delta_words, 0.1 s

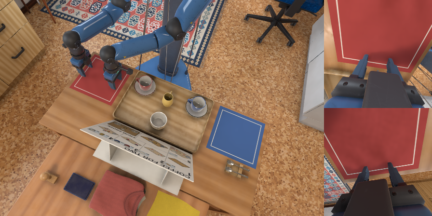R -348 903 631, 0 100 0, -40 0 -92, 56. L -181 903 558, 0 100 0, 40 0 92, 56. Base. Camera 926, 6 91 42, 100 -7 0

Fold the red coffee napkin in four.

R right 1 down 4 L down 4 B500500500
